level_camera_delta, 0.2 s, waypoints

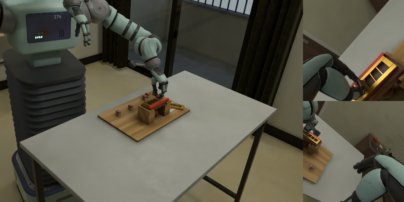R -228 397 1121, 0 100 0, 57 0 -82, 81, tips 13 -10 103, 18 89 104, 3 89 105. L 84 601 1096, 4 100 -2, -74 4 67, 5, tips 13 -26 104, 13 -50 105, 6 -38 53. Camera 1489, 4 50 87, 100 -9 0

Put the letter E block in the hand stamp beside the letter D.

R500500500500500500500 L500501500500500500495t500499499i500500500m500500500
